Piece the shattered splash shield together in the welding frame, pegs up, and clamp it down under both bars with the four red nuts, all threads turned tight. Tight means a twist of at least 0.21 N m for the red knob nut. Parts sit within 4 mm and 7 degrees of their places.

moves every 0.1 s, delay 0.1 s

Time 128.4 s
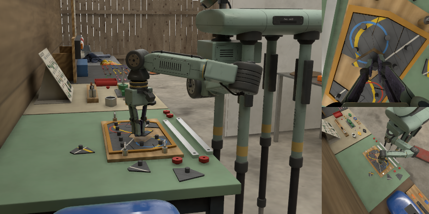C513 R481595568500600500419500441012e567546542

R500508499500501500500
R500508499
R500507500
R500504500
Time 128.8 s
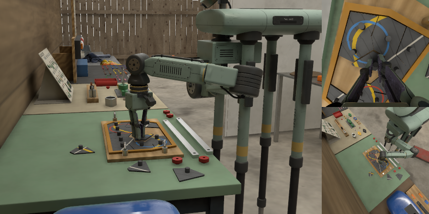C513 R481598568500600500419500442012e567548542

R500501499
R500500498
R500500497
hold
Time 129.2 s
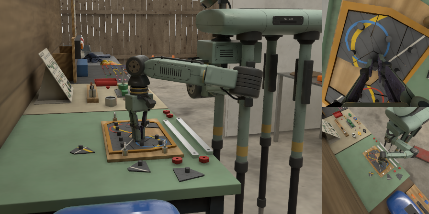C513 R481600568500600500419500442012e567549542

hold
hold
R500500500500500500514
hold
